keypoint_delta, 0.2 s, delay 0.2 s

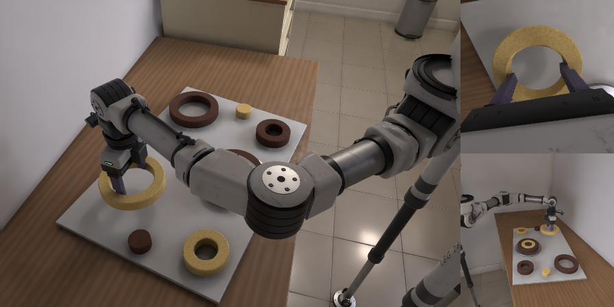R -205 645 541, -1 100 0, 33 0 94, 81. Base. Camera 732, 2 72 70, 100 -3 0

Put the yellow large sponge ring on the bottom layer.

R599488527499500494503500505 B500500500
